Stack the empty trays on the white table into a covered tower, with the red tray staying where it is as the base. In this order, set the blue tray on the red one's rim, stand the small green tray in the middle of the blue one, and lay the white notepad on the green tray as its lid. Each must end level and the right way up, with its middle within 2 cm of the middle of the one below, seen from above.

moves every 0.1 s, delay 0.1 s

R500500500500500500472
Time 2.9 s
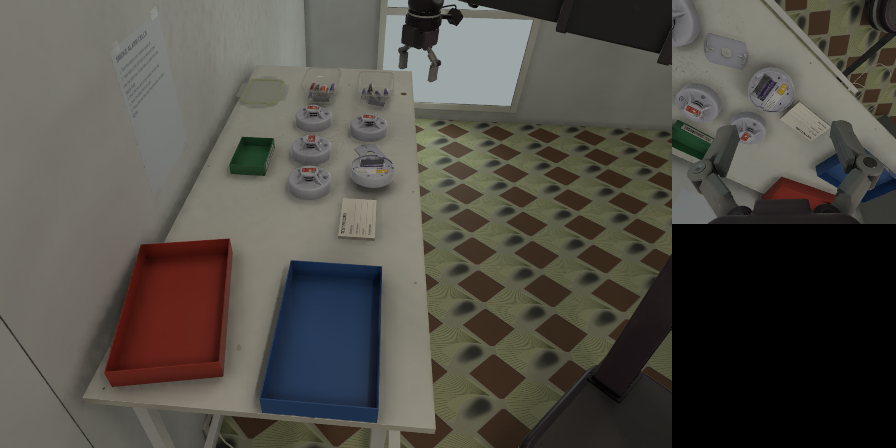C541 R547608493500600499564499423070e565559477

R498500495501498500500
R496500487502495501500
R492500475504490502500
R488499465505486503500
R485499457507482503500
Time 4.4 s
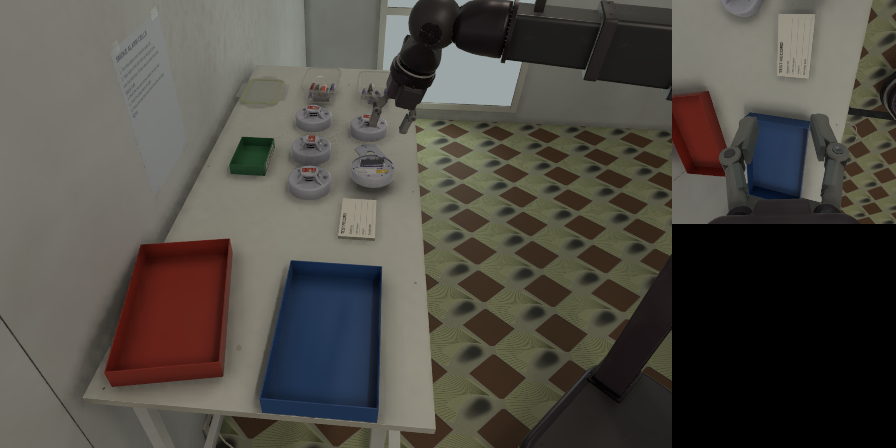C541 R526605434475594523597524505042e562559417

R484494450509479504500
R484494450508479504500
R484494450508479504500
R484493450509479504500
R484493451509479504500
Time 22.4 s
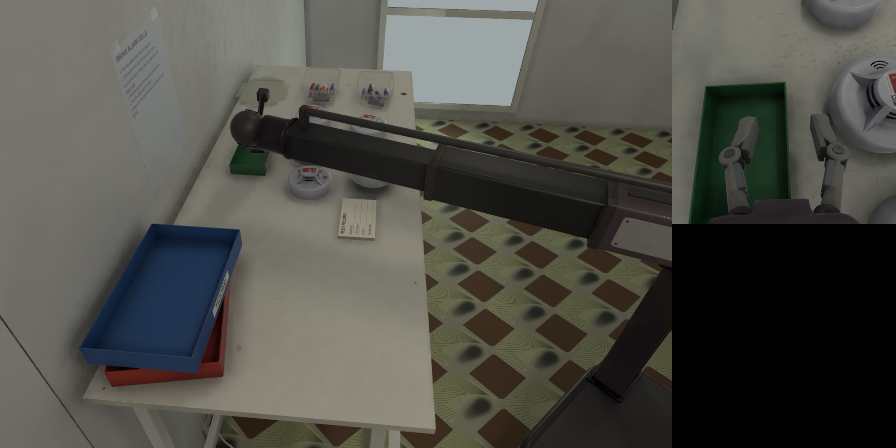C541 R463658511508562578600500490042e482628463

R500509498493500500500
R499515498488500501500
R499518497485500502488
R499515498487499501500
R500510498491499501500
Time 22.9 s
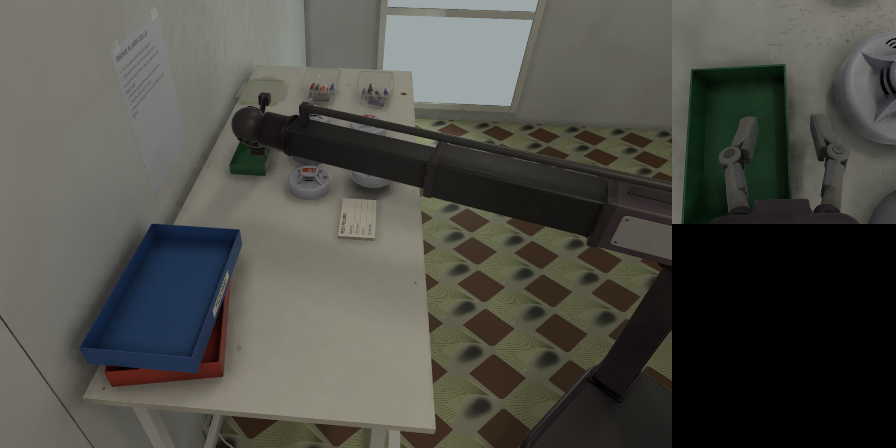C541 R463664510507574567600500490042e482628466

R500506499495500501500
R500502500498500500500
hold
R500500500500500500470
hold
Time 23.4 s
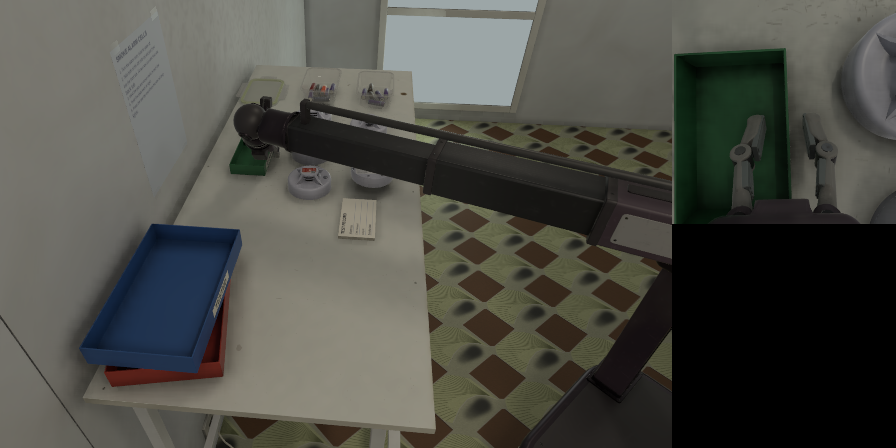C541 R462667510506579561600500491030e482628469

hold
hold
hold
hold
hold
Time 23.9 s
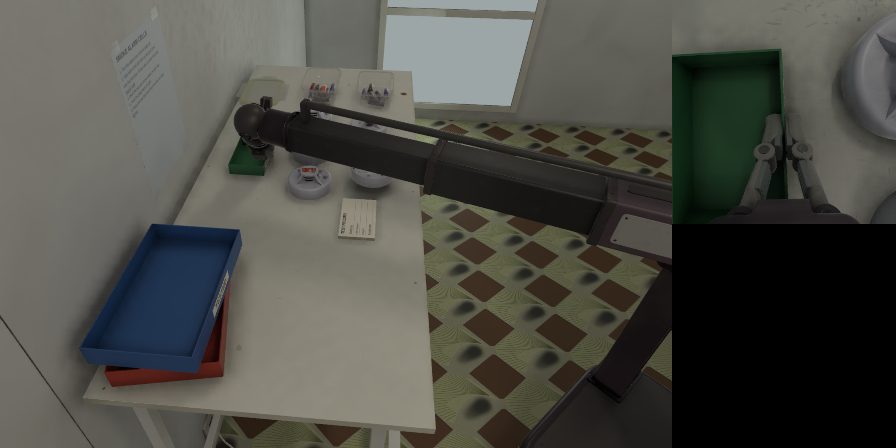C541 R463667510506579561600500491001e482628469

hold
R500498500
R500492500e500492500
R500484500e500484500
R500476500e500479499
R500471500e500477497
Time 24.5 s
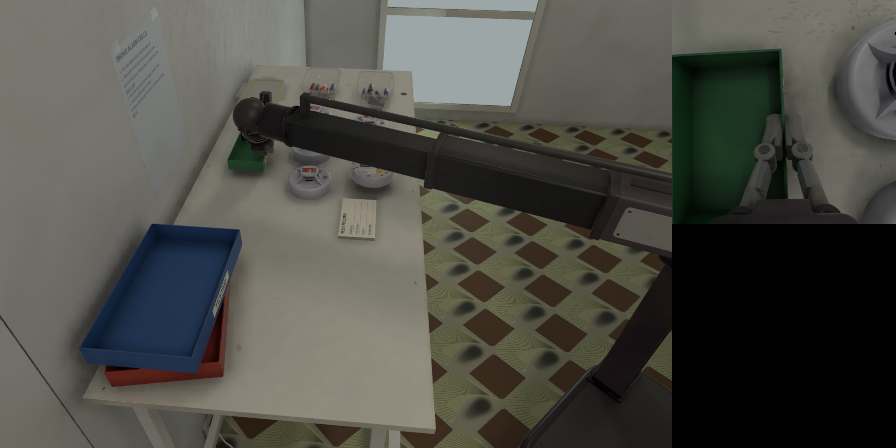C541 R463662510506579561600500491001e482625469

R500471499e500477497
R500473499e500478499
R500474500e500478500
R500473501e500478500
R500475500e500478501
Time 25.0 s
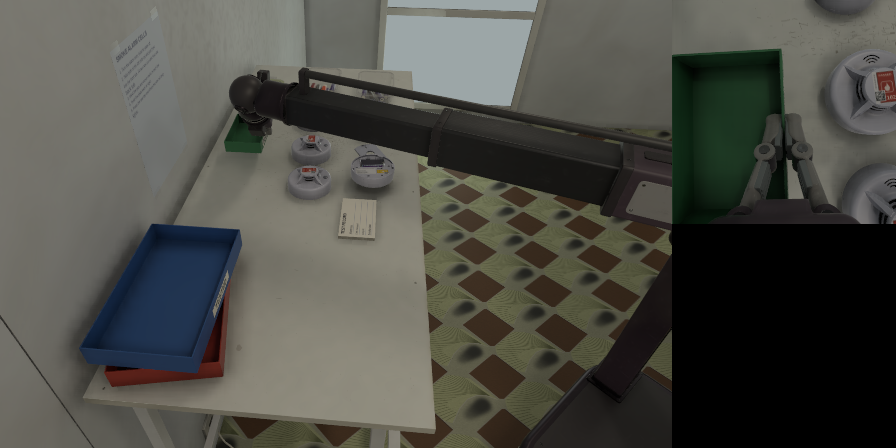C541 R463649509506578562600500491001e482612468

R500482500e500480502
R500491500e500489502
hold
hold
hold
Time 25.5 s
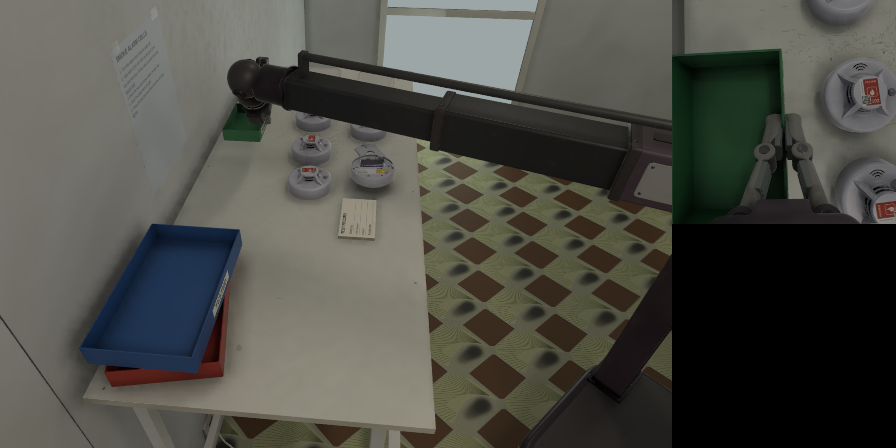C541 R463643510506579561600500491001e482604469

hold
R499500491500497500500
R496500481500494500500
R493499467500490500500
R490500457500486500500
R489499450500484500500
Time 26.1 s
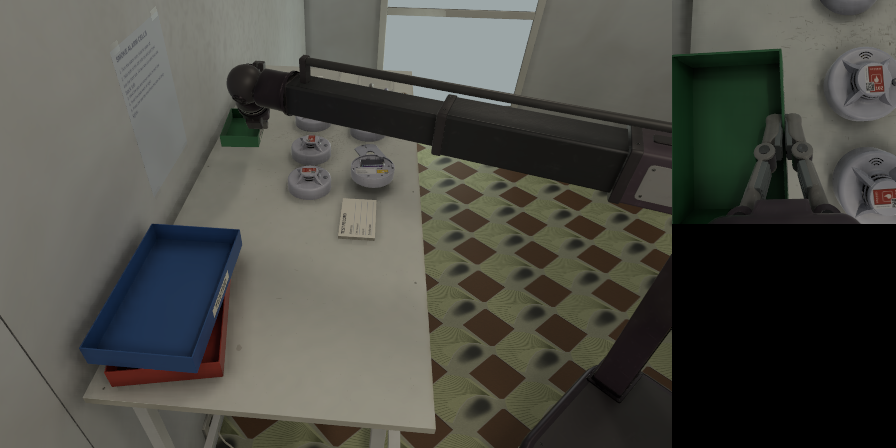C541 R461643502501579561600500499001e483605462

R489499448500483500500
R488500447500482500500
R488500446500482500500
R489500446500482500500
R489500446499482501500
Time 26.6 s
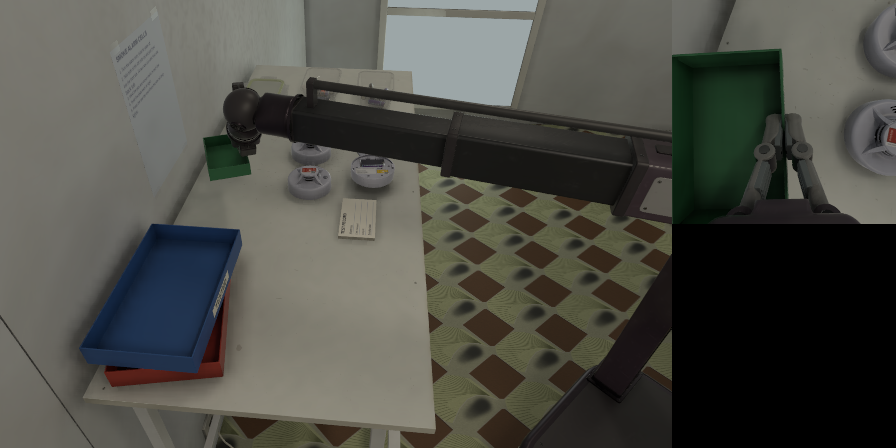C541 R455643474482579558595499531001e487605438

R489500446499483501500
R488500446500483500500
R487500445500482500500
R487500445500482500500
R488500445500482500500
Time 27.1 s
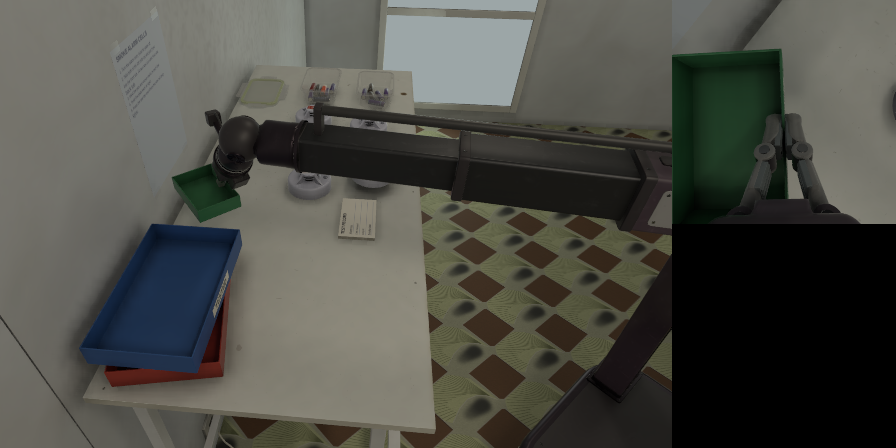C541 R448643445464579549580499560001e490605415

R488500445499482500500
R489500446499482500500
R490500446500483500500
R490500449500484500500
R489500453500484500500
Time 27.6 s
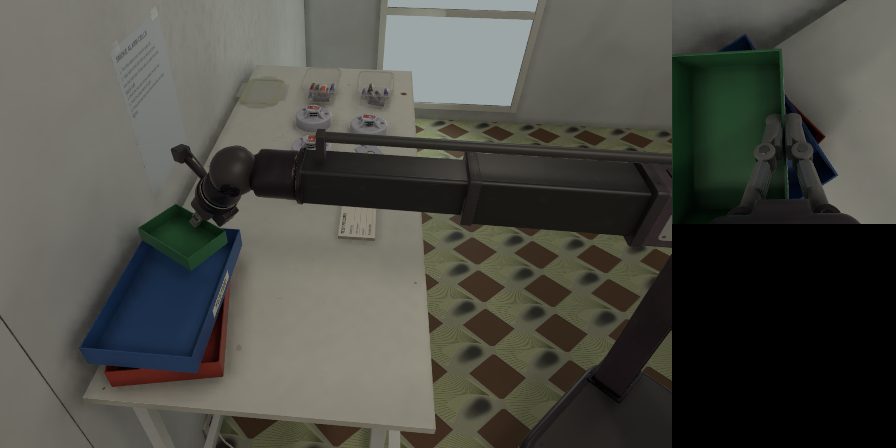C541 R442643416450579535557499582001e491605395

R492500463499488500500
R495500475499492500500
R498500487
hold
hold
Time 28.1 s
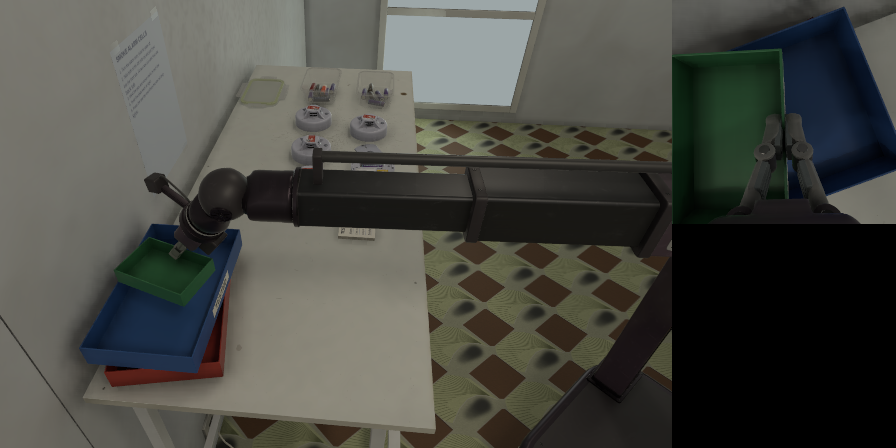C541 R438643398445579525540499592001e490605384

hold
hold
R500500500
R500505500e500505500
R500513500500499500500e500513500
R500521500e500520501
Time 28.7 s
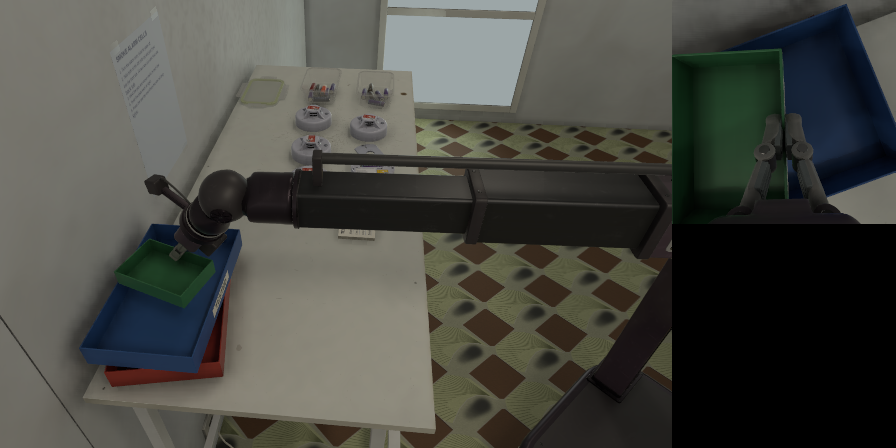C541 R438645398445580525540499592001e490605385

R500524500e499522501
R500524500e499523500
R500520500e500520500
R500511500e500512500
R500503500
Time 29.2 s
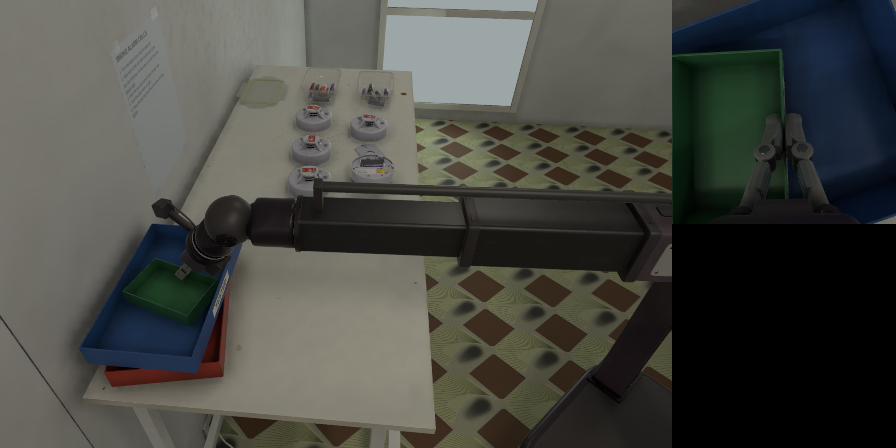C541 R438656398444579524539499592001e490617385

hold
hold
R499501500500500500516
hold
hold
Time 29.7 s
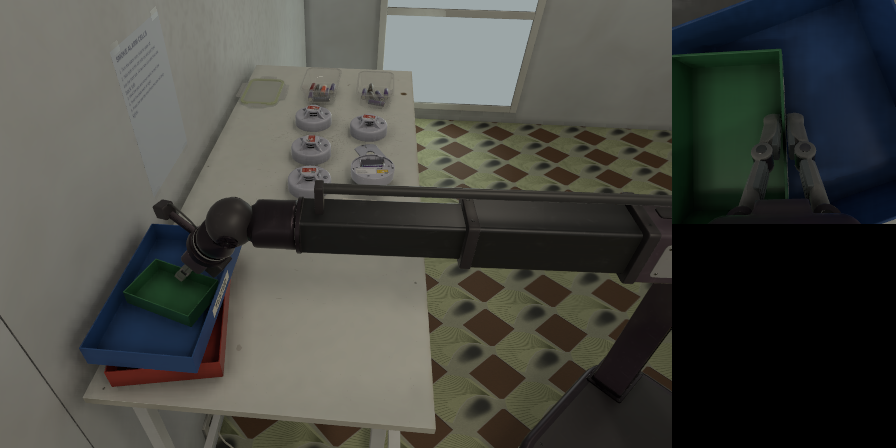C541 R438656398444579524539499592009e490618385

hold
hold
R500497500501500502500
R500493500502500506500
R504486502505501511500
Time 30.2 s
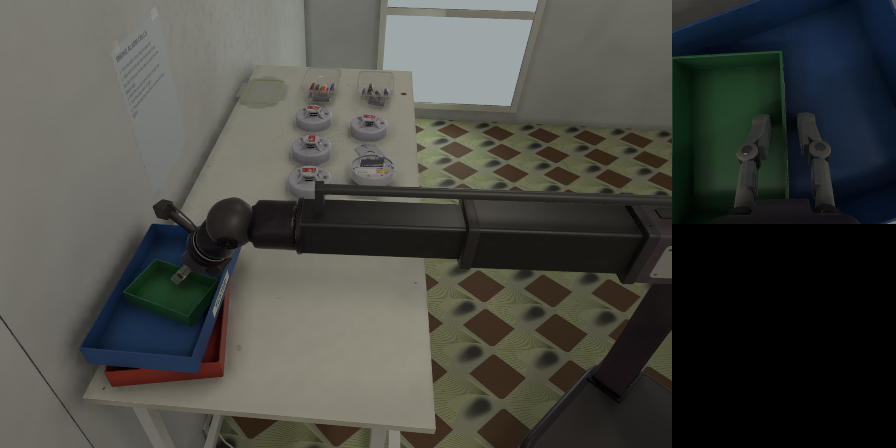C541 R438655398442578525539499592022e491618385

R510479506507501516518
R521479514507502515500
R534485523505503510500
R543492528502503505500
R546497529501503502500
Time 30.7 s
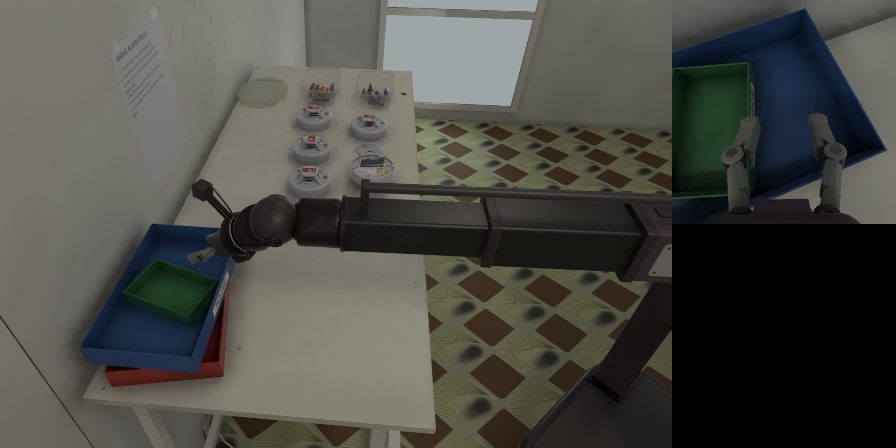C541 R449647406428561534543499590040e506618386

R546499529500504500500
R545500529500504500500
R545501529500504499500
R545502529499504499500
R545502529499504499500
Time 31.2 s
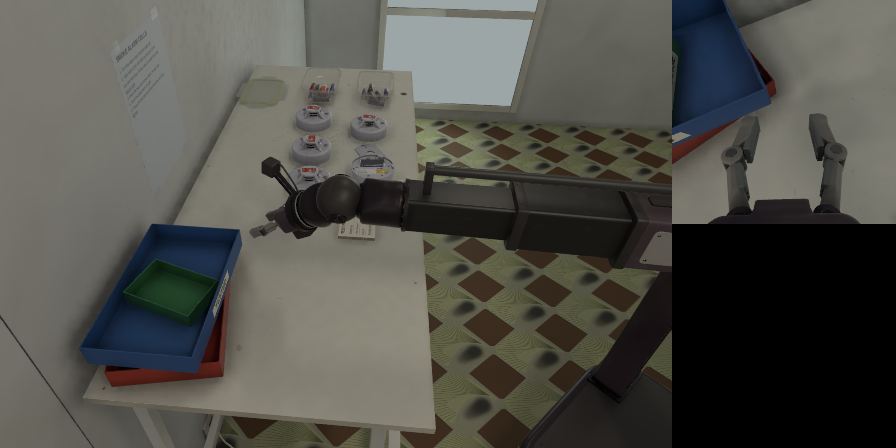C541 R473647421431561539549499587040e530618397

R546502530499504498500
R546502531499504498500
R545502530500504498500
R544502528500503498500
R542502527499503499500
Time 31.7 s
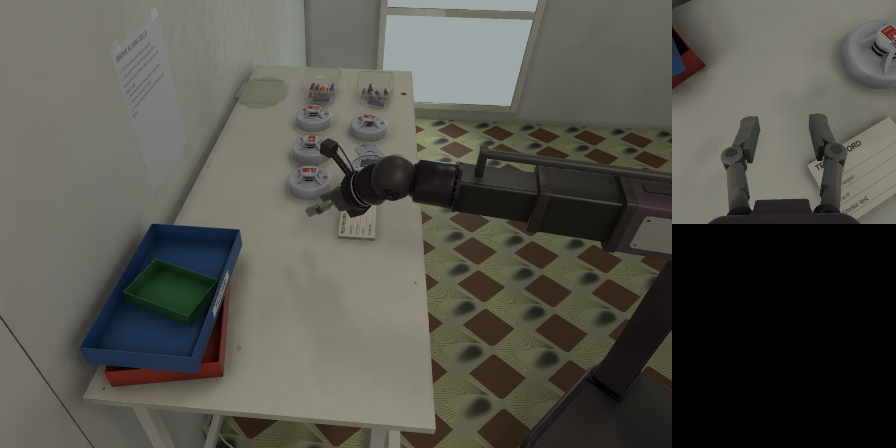C541 R498648437435563543554499584040e552618409

R534501522499503499500
R525501515500503499500
R514501508500502499500
R506501503
hold
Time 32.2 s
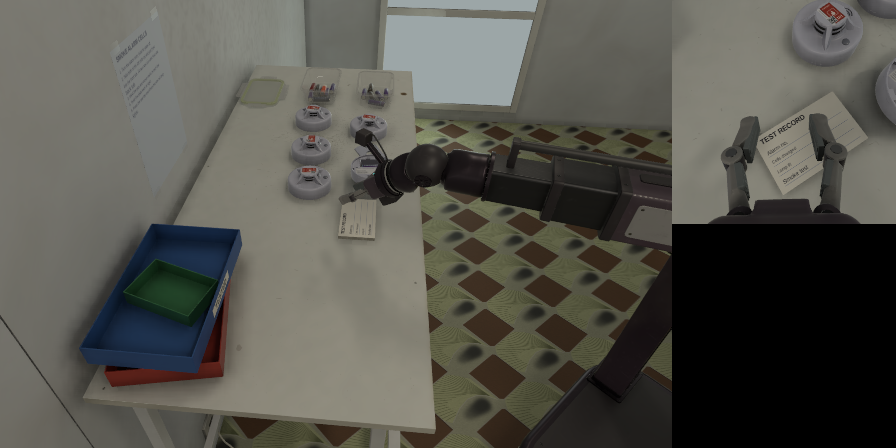C541 R512649446437564544558500582040e566618416

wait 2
R499503500
R499509500e500510500
R500517500e500517500
R500523500e500521500
R500523500e500523500
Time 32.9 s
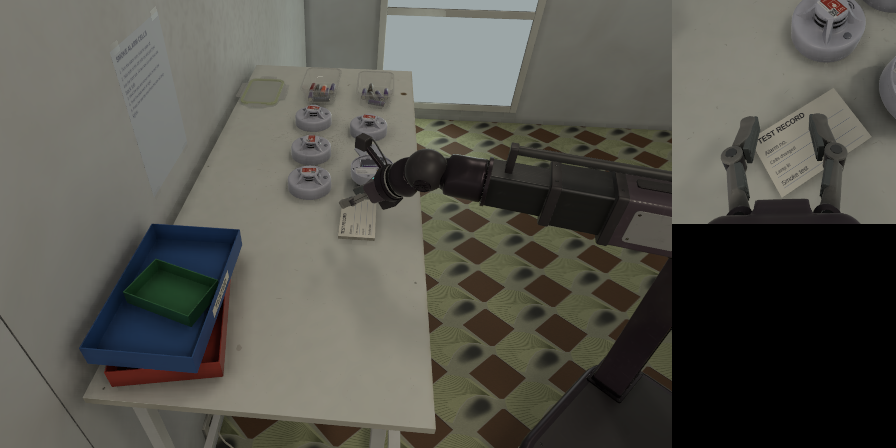C541 R512652446438564544558500582040e566621416

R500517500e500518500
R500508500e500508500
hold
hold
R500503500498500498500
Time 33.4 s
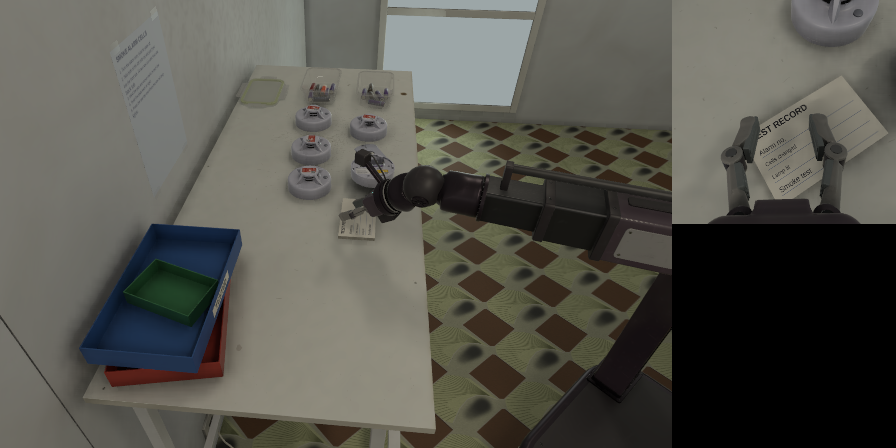C541 R512660446438564544558500582040e566629416

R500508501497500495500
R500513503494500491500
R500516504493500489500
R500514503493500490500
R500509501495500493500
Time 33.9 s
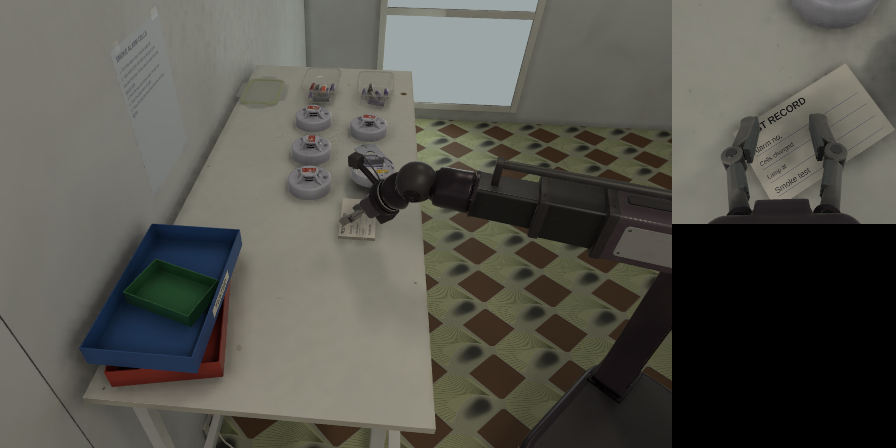C541 R512664447446574539558499582040e562629419

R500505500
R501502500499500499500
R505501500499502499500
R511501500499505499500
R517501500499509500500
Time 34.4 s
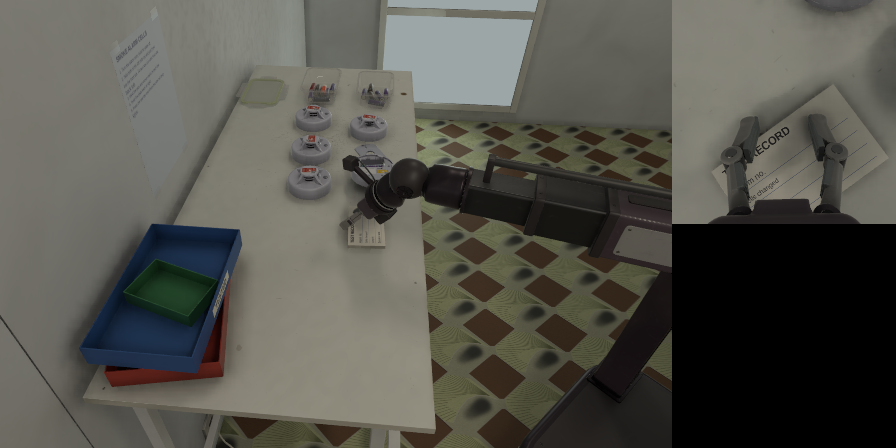C541 R513667448451579536558499581040e561629421

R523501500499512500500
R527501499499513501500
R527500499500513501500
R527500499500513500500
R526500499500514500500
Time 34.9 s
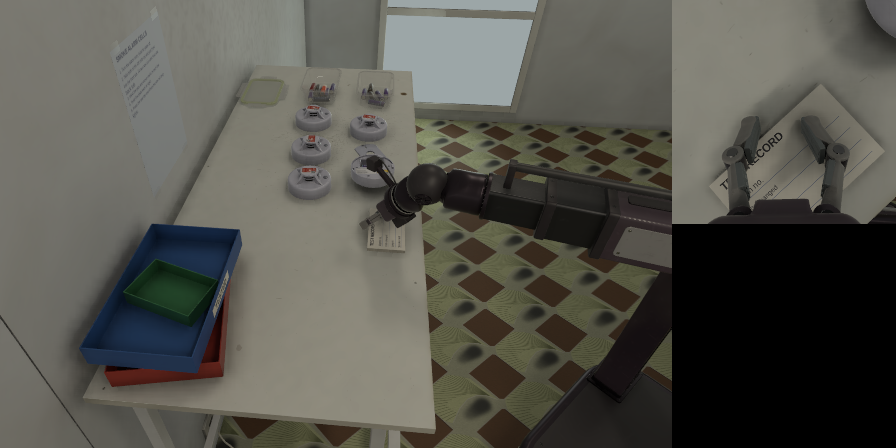C541 R525667447459579545573500568039e569629416

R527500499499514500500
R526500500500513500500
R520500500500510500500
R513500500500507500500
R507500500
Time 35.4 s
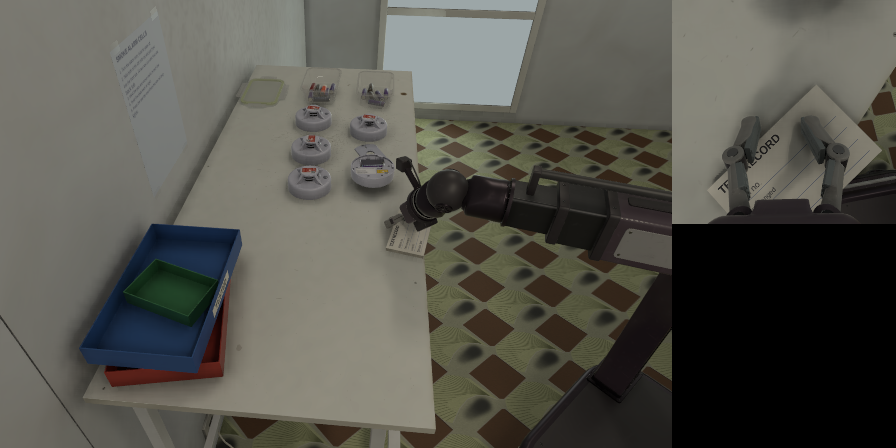C541 R538667447470579553587500550039e577629412

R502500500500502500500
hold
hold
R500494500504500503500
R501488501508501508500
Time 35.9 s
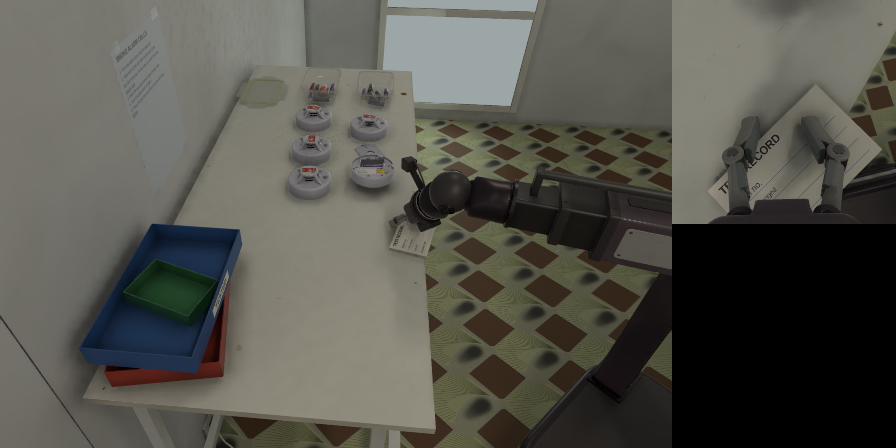C541 R540667447472579554588499547039e577629412

R503483502507503516500
R504481504502506524503
R506483504494508529500
R506487504487509532497
R505489505482509532500
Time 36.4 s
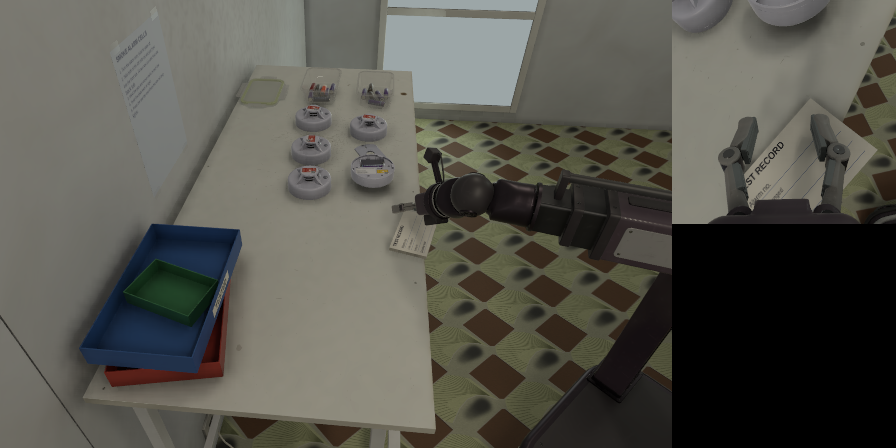C541 R542659448453564561588527539043e588628410

R502490505480509530500
R499491506477510528500
R496492507475510527500
R496492507473510525500
R497493506472510524500
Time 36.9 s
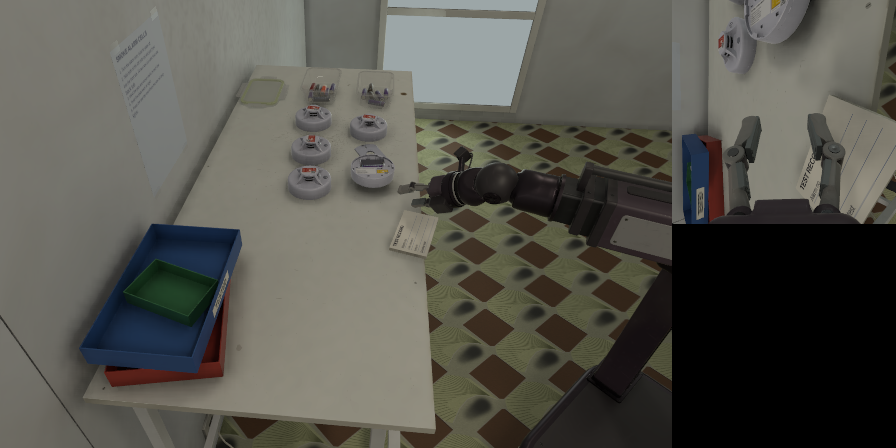C541 R542655451431554548562578502038e598628416

R498493505471510522500
R499494505470510520500
R500494505469509519500
R500494504468509518500
R501494504467509517500
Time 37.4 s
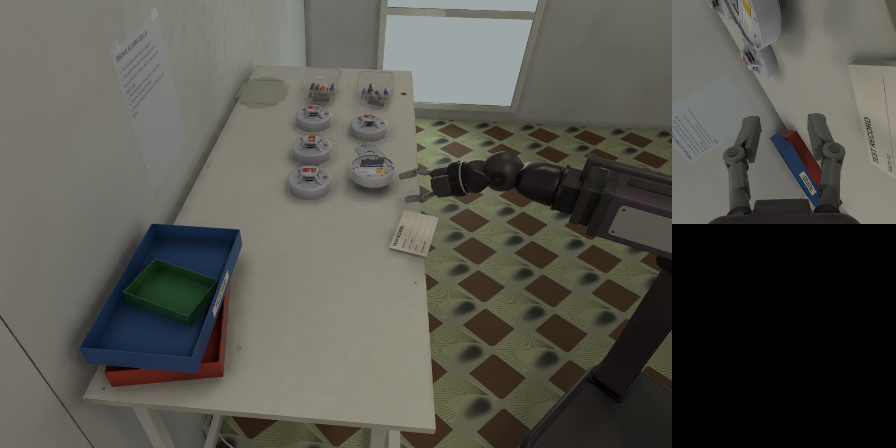C541 R541652454418546535523582447038e603629424

R503494503467508515500
R504493503466507514500
R504493502465506514500
R505493502465505513500
R507493501465503511500
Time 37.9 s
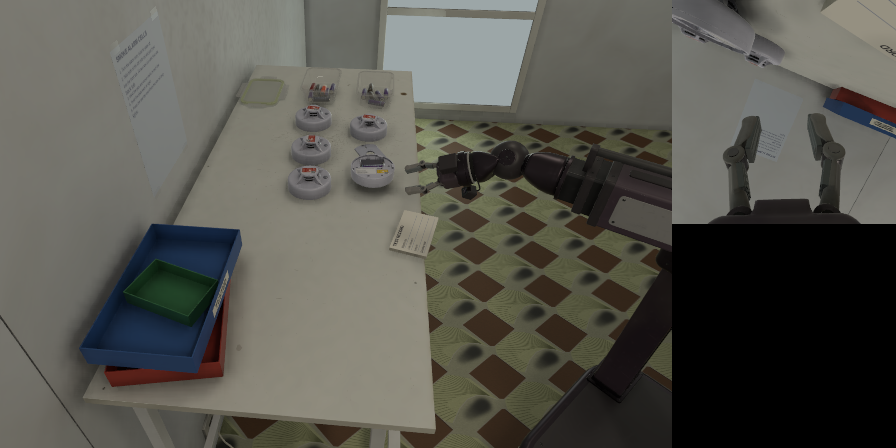C541 R543648455410539521494536407038e607629431

R509492501464502510500
R510491499463500508500
R513490497463498507500
R516489496463496505500
R518488495463493503500
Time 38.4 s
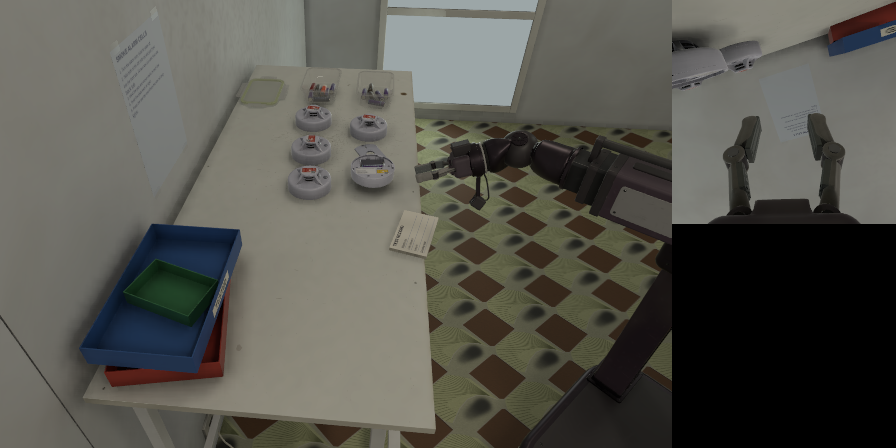C541 R548644455404529499491468406038e614629439

R518488494463490502500
R516487496464488500500
R513486499465486499500
R511486502466484496500
R510485504468482494500
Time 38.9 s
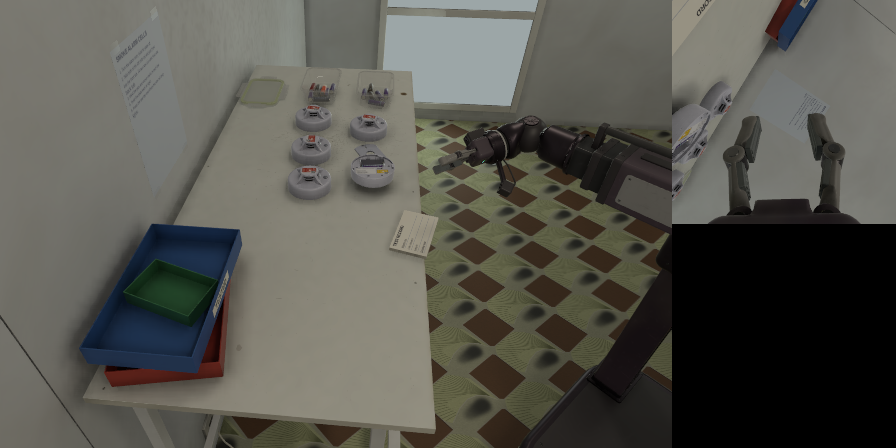C541 R557636453407516466505416447038e619629451

R509485504471481493500
R507486503476482493500
R505489502482486494500
R504493502488490495500
R502496501
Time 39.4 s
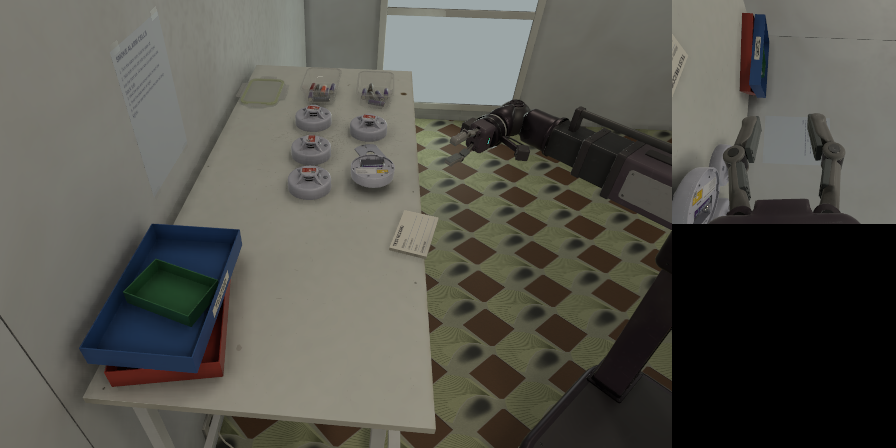C541 R562629455424501436503400495038e615629467

hold
R500499499500500500500
hold
R500500500
R499503500
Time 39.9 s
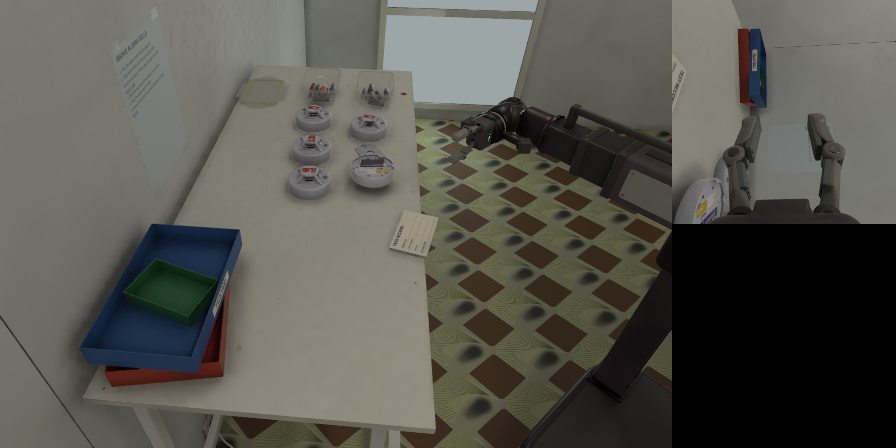C541 R563628455426499432501400500038e614629469

R499509500e499508501
R500515500e499515501
R500521500e500519501
R500526500e500522501
R500529500e499523501
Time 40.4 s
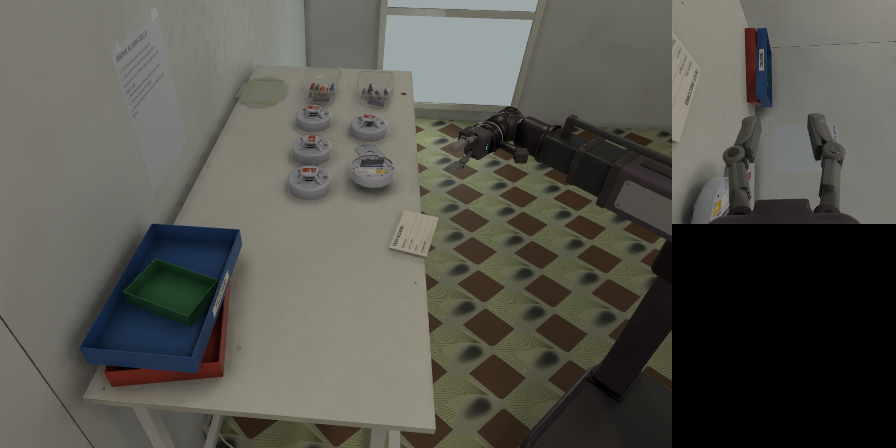C541 R563635455426500432501400500038e614634469

R500527500e499522501
R500526500e499522501
R500525500e499522501
R500526500e499522501
R500525500e499522500
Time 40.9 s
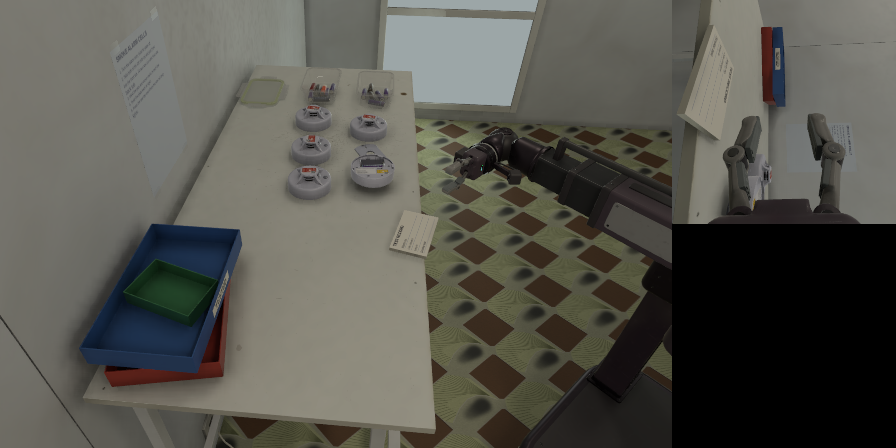C541 R563649455426501432500400499038e614647469

R499526500e499522500
R499525500e499522500
R500526500e500522500
R500525500e500522500
R500525500e500522500
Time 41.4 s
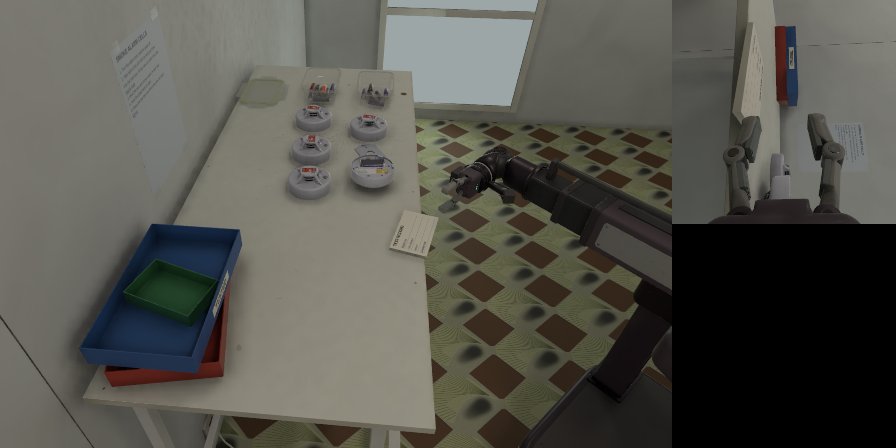C541 R563661455426501432499400499038e614660469

R500523500e500522500
R500518499e500521500
R500511499e500514500
R500504500
hold
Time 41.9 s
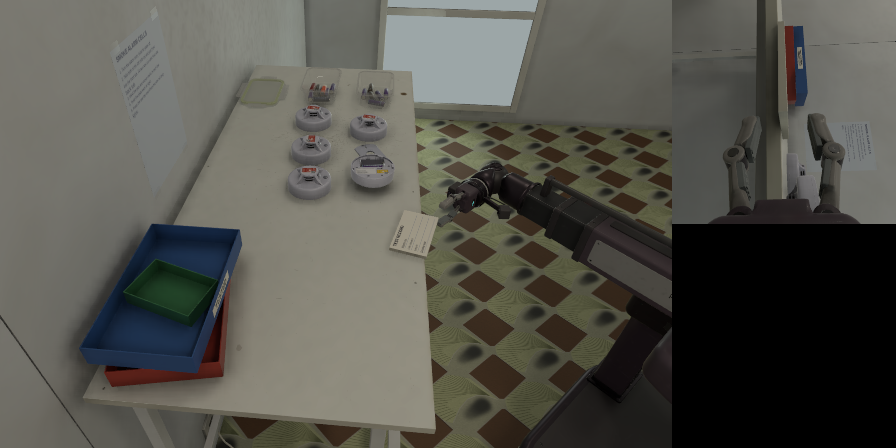C541 R563670455426499432501400500038e614671469

hold
hold
R498500498
R495500495
R493500492
R491500491500500500492
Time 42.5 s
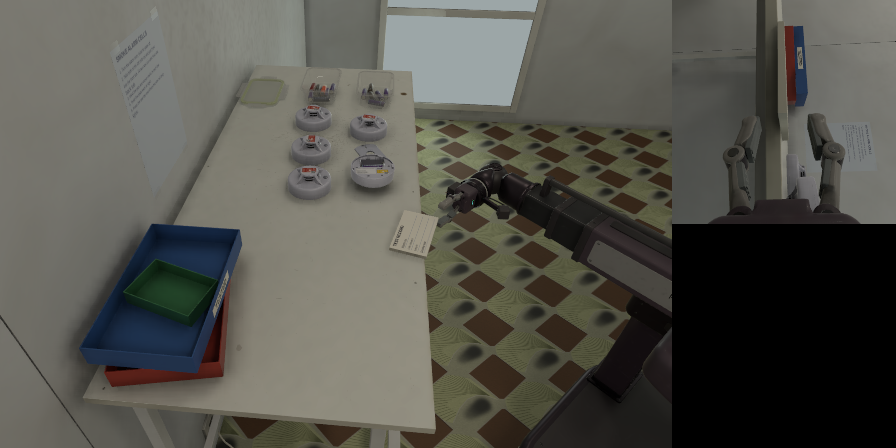C541 R562670454426500432501400500038e613670468

R490500490
R490500490500500500484
R492500492
R494500495
R497500498
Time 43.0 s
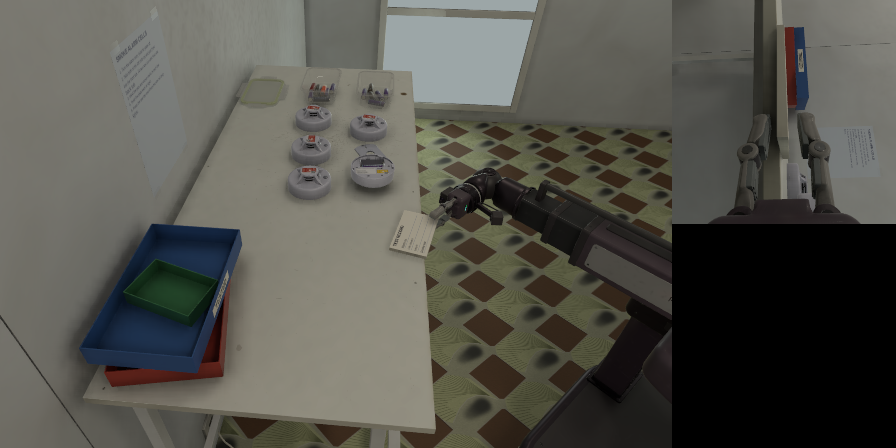C541 R557670449426500432501400500022e609671464

R499500499
R500500500500500500478
R500500500
hold
hold
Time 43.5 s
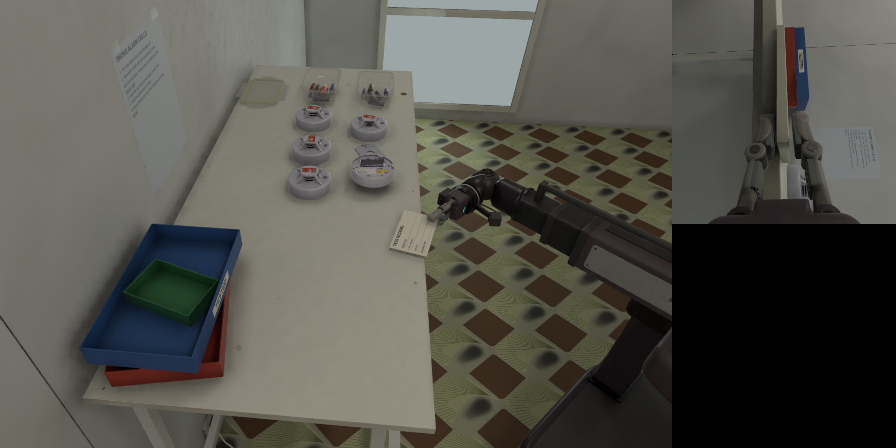C541 R556670449426500432501400500008e608671464

hold
hold
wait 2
R500497500e500497500
R500491500e500491500
R500484500e500484500
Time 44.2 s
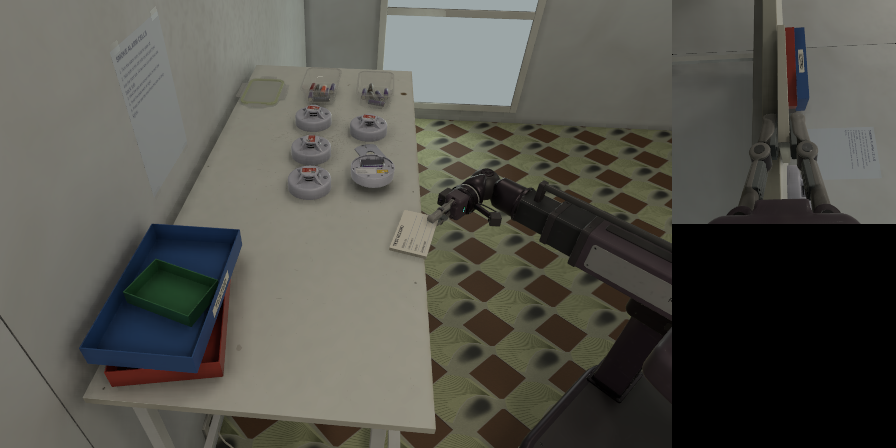C541 R556670449426500432501400500007e608670464

R500479500e500480500
R500474500e500478500
R500471499e500478500
R500472499e500478500
R500474500e500478500
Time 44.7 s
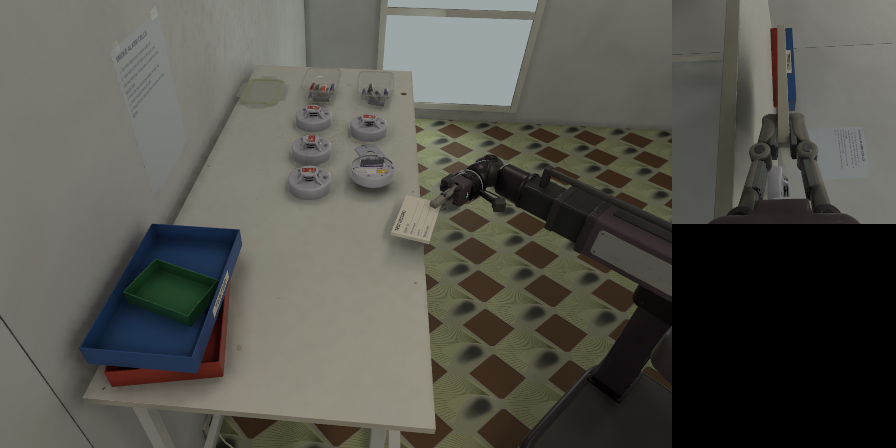C541 R556659449426498432502400501007e608660464

R500474500e499478501
R500475500e499478501
R500474500e499478500
R500474500e499478501
R500474500e499478500
